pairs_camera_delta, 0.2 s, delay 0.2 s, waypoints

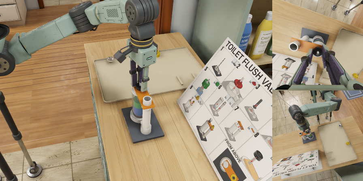R 15 -24 836, 0 75 66, -52 -57 64, 27. Base. Camera 1565, 1 -75 -66

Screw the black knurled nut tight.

position x=+0 y=+1 z=-1 rotation rx=-0.3 ry=+36.0 rz=+31.9 grip=-6 | base forward=+0 left=+0 turn_left=+0.0
